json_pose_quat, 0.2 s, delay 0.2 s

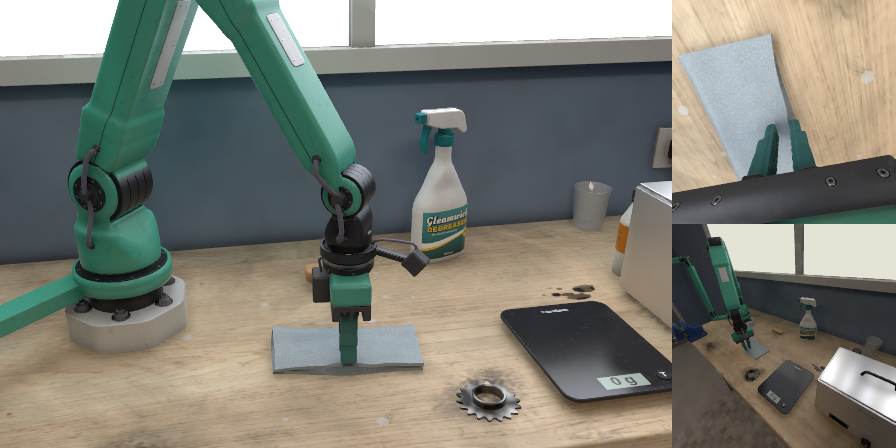R 336 81 33, 0 0 -100, 61 -79 0, 15. Camera 746 -544 522, -52 76 -39, 83 56 0
{"arm": {"position": [0.336, 0.081, 0.033], "rotation": [0.000, -0.947, -0.323, 0.000], "gripper": 0.015}}

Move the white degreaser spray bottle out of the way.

{"arm": {"position": [0.324, 0.116, 0.098], "rotation": [-0.003, -0.940, -0.340, -0.025], "gripper": 0.027}}
